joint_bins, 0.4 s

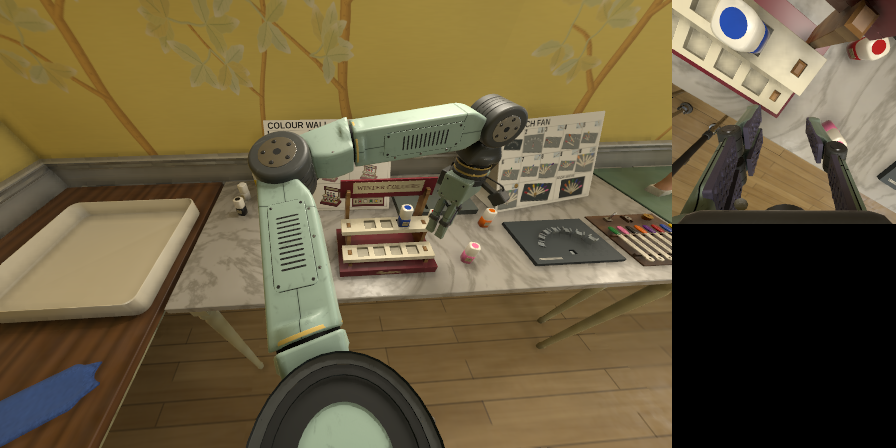R joints -26 107 79 102 71 97 58, 647 -223 152, -1 1 -100, 68 -73 -1, 45. Torso joints 616. Base. Camera 237 7 547, 70 6 -72, 9 -100 0

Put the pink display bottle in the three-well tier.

146 120 133 121 138 127 176 97 128 128 128 128
